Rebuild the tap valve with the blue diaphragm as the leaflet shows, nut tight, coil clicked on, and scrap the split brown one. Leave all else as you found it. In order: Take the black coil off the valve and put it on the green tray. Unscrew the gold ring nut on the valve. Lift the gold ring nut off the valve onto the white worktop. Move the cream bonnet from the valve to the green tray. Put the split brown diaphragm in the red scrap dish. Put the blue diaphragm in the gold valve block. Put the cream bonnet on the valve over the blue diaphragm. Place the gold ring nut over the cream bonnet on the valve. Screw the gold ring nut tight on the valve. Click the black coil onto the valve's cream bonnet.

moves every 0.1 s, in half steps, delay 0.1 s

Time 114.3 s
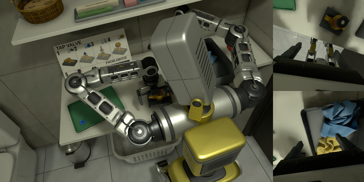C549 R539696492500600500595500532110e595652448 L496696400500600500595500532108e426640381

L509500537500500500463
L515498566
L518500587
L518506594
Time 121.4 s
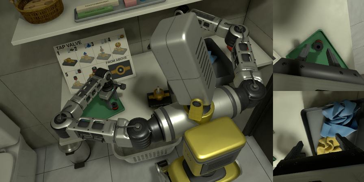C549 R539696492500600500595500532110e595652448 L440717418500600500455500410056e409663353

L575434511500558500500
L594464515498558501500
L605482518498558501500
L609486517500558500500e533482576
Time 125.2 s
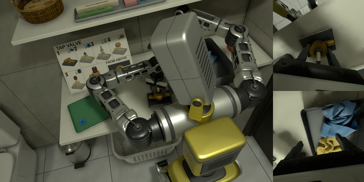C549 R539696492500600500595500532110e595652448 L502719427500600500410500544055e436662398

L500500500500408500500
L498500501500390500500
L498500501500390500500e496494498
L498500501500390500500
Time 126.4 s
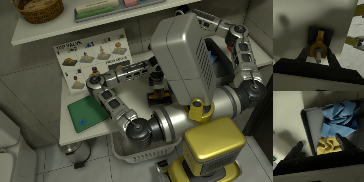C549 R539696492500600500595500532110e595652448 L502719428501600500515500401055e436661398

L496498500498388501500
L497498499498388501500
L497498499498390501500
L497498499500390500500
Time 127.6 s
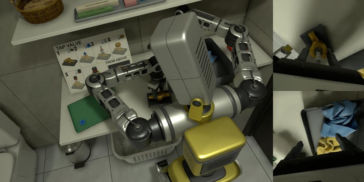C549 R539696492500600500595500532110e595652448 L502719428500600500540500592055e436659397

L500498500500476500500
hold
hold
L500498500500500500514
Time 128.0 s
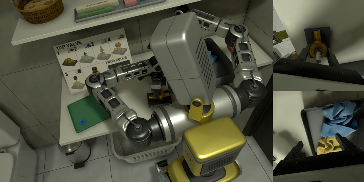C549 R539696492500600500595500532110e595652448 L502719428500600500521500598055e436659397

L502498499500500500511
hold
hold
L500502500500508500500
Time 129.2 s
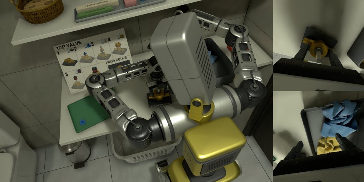C549 R539696492500600500595500532110e595652448 L502719427500600500600500510066e436660398

L498500501500612500500
L498500501501610502500
L499500498501610502500e500500500
L501500497500612500500
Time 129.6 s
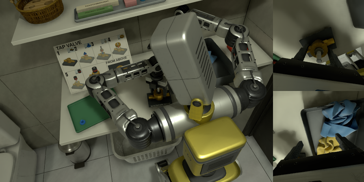C549 R539696492500600500595500532110e595652448 L502719428500600500581500441066e436661398

L500500500500610500500
L500500500500610500500e500502500
L500500500500610500500
L501500502500612500500
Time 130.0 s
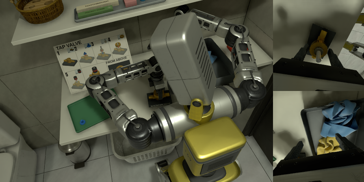C549 R539695492500600500595500532110e595652448 L502719427500600500502500400066e436661397

L501502502500612500500e504500502
L500502500500610500500
L499500498500610500500
L499498498500610500500
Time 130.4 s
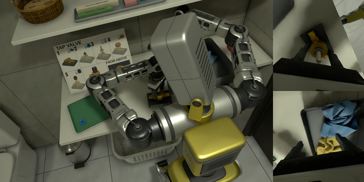C549 R539696492500600500595500532110e595652448 L502719428500600500427500431066e436662398

L500498500500610500500e500496500
L501500502502612499500
L501500502502612499500
L500500500500602500460
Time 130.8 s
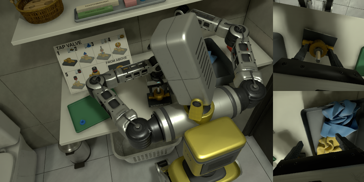C549 R539696492500600500595500532110e595652448 L502719428500600500400500497066e436662398

L500500500500564500460
L500500500500524500460
L498500501500504500490
L498500501500492500490
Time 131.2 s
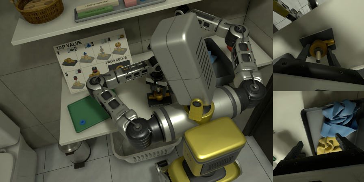C549 R539696492500600500595500532110e595652448 L502719428500600500411500545056e436663398

L500500500500454500490e500494500
L500500500500412500500
L500500500500392500500
L500500500500390500500e500498500
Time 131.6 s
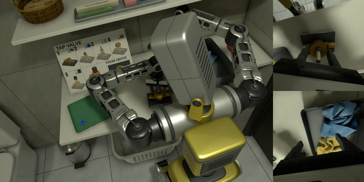C549 R539696492500600500595500532110e595652448 L502719427500600500400500503056e436662398

L498500501500390500500
L498500501500390500500
L498500501500388500500e503494501
L498500501500388500500
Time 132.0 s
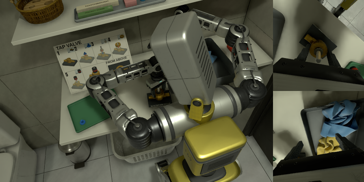C549 R539696492500600500595500532110e595652448 L502719427500600500430500429056e436662398

L497500499500388500500
L497500499500390500500
L499500498500390500500e500492500
L499500498500388500500
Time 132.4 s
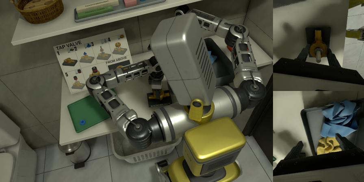C549 R539696492500600500595500532110e595652448 L502719427500600500495500400056e436662398

L499498498500388500500
L497498499500390500500
L497498499500390500500e499492498
L497498499500388500500
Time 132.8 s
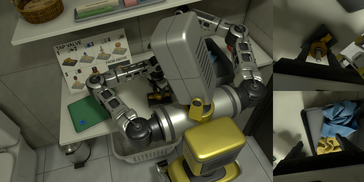C549 R539696492500600500595500532110e595652448 L502719428500600500570500429056e436661398

L499498498499388498500
L499498498499390498500
L499498498499390498500e499490498
L500498500499390498500
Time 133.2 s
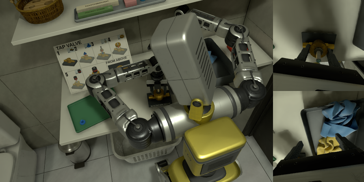C549 R539696492500600500595500532110e595652448 L502719428500600500599500513056e437659398

L500498500499388498500
L500498500500388500500
L500498500500390500500
L500498500500398500500
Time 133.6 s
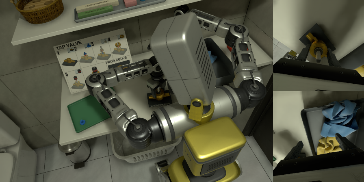C549 R539696492500600500595500532110e595652448 L502719428500600500557500582056e437659398

L500498500500434500500e496492498
hold
hold
hold
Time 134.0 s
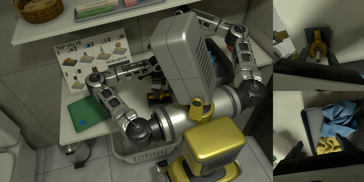C549 R539696492500600500595500532110e595652448 L502719428500600500522500598056e437658398

L500498500500500500514
L500498500500500500510
L499500498500508500500
L499502498500546500500
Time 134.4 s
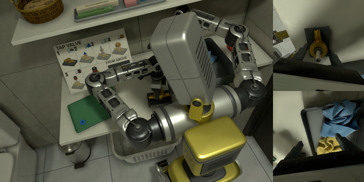C549 R539696492500600500595500532110e595652448 L502718428500600500521500598065e437658398

L500502500500586500500
L500502500500606500500
L500500500500610500500e500502500
L500500500500612500500
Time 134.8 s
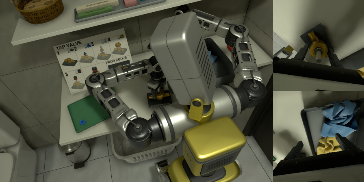C549 R539696492500600500595500532110e595652448 L502719427500600500568500573066e436659398

L500500500500612500500
L500500500500610500500e500502500
L500500500500610500500
L500500500500612500500
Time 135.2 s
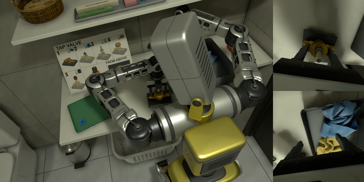C549 R539696492500600500595500532110e595652448 L502719427500600500599500489066e436660398

L500500500500612500500
L500500500500610500500e500498500
L500500500500610500500
L500500500500610500500
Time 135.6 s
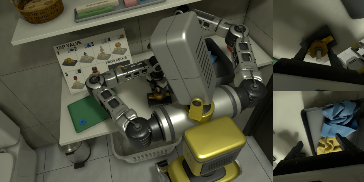C549 R539696492500600500595500532110e595652448 L502719427500600500567500426066e436660398

L500500500500610500500
L500500500500612500500
L500500500500612500500e500500500
L501500502500610500500
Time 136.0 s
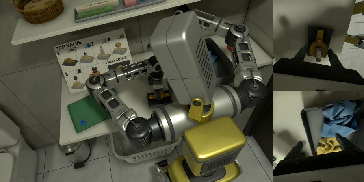C549 R539696492500600500595500532110e595652448 L502719427500600500491500400066e436662398

L501500502500610500500
L500500500500610500500e500498500
L500500500502610499500
L500500500502612499500
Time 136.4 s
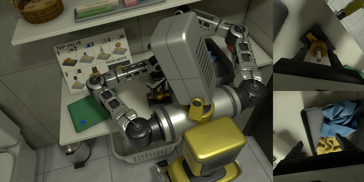C549 R539696492500600500595500532110e595652448 L502719428500600499421500439066e437662398

L499500498500612500500
L499500498500610500500e503498501
L500500500500602500460
L500500500500566500460
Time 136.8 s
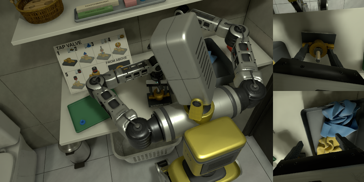C549 R539696492500600500595500532110e595653448 L502719427500600500404500526064e436662398

L500500500500524500460
L500500500500502500490
L500500500500492500490
L500498500500454500490
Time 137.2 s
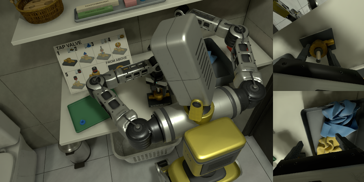C549 R539695492500600500595500532110e595652448 L502719427500600500410500544056e436662398

L500498500500412500500
L500498500500392500500e500494500
L498498501500390500500
L498498501500390500500
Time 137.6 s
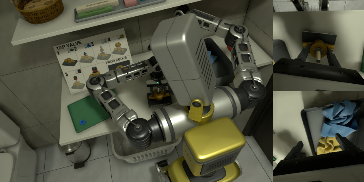C549 R539696492500600500595500532110e595652448 L502719427500600500400500492056e436662398

L498498501500390500500
L498498501500388500500e503492501
L497498499500388500500
L497498499500390500500
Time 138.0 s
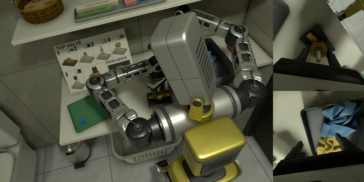C549 R539696492500600500595500532110e595652448 L502719427500600500446500416056e436661398

L497498499500390500500
L497496499500388500500e503492501
L497496499498388501500
L497496499498390501500
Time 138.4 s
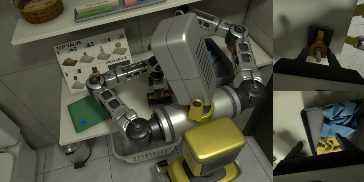C549 R539696492500600500595500532110e595652448 L502719428501600500526500403056e436661398

L497496499500390500500
L499498498500388500500e500492500
L499498498498388501500
L499496498497390499500
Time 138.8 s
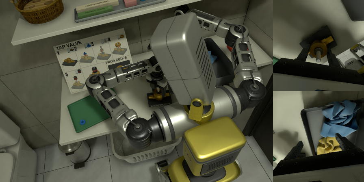C549 R539695492500600500595500532110e595652448 L502719428500600501589500454056e437660398

L499496498499390498500e499494498
L499496498500388500500
L499496498500388500500
L499496498500390500500e499492498
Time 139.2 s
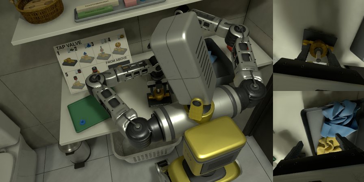C549 R539696492500600500595500532110e595652448 L502719428500600500597500524056e437659398

L499496498500390500500
L499496498500390500500
L500496500500396500500
L500496500500434500500e503490501
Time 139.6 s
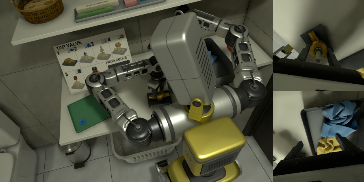C549 R539696492500600500595500532110e595652448 L502719428500600500549500587056e437658398

hold
hold
hold
L500498500500500500514
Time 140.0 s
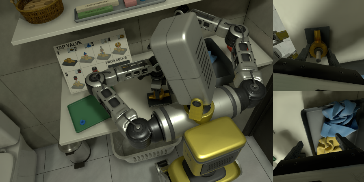C549 R539696492500600500595500532110e595652448 L502718428500600500522500598056e437657398

L500498500500500500510
hold
L499500498500500500500
L499500498500524500500
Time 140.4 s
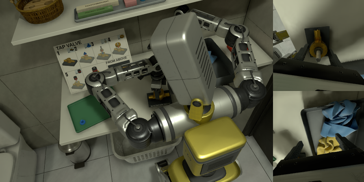C549 R539696492500600500595500532110e595652448 L502718428500600500522500598066e437657398

L500500500500568500500
L500500500500600500500
L500502500500610500500
L500502500500610500500e500502500
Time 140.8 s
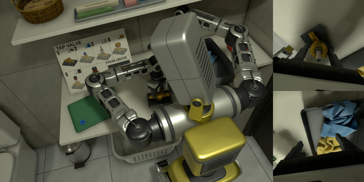C549 R539696492500600500595500532110e595652448 L502718428500600500568500573066e436658397

L500500500500610500500
L500500500500612500500
L500500500500612500500
L500500500500610500500e500500500
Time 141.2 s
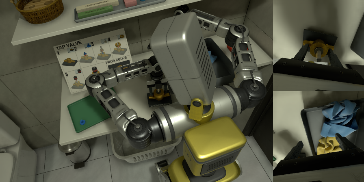C549 R539696492500600500595500532110e595652448 L502718427500600500600500499066e436659397

L500500500500610500500
L500500500500610500500
L500500500500610500500
L500500500500612500500e500498500
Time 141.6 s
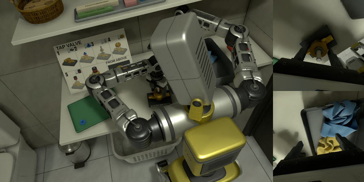C549 R539696492500600500595500532110e595652448 L502718427500600500567500426066e436660397

L500500500501612502500
L500500500501610502500
L500500500500610500500
L500500500500610500500
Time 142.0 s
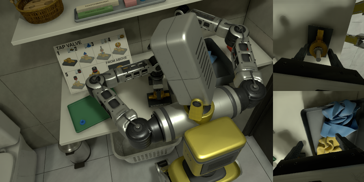C549 R539696492500600500595500532110e595652448 L502718427500600500481500402066e436661398

L500500500500610500500e500500500
L502500499500612500500
L500500500500612500500
L500500500500610500500e500502500
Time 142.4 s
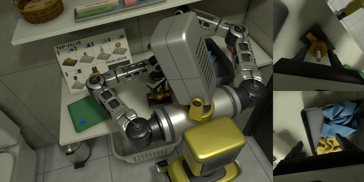C549 R539696492500600500595500532110e595652448 L502718427500600500421500439066e436661398

L500500500500610500500
L500500500500612500500
L500500500500612500500e500500500
L501500502500586500460
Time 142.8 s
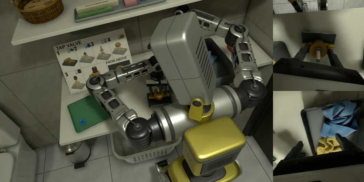C549 R539696492500600500595500532110e595652448 L502718427500600500404500527066e436662398

L501500502500542500460
L500500500500510500460
L500500500500500500490
L500500500500474500490
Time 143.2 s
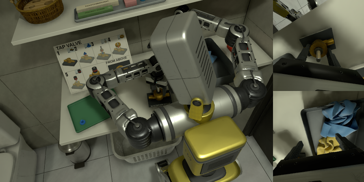C549 R539696492500600500595500532110e595652448 L502718428500600500411500545055e437662398

L500498500500430500490
L500498500500400500500e496494498
L500498500500390500500
L500498500500390500500
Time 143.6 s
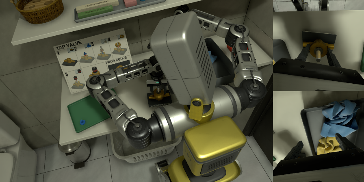C549 R539696492500600500595500532110e595652448 L502718428500600500402500482055e436662398

L500498500500390500500
L500496500500390500500e496492498
L500496500500388500500
L500496500500388500500
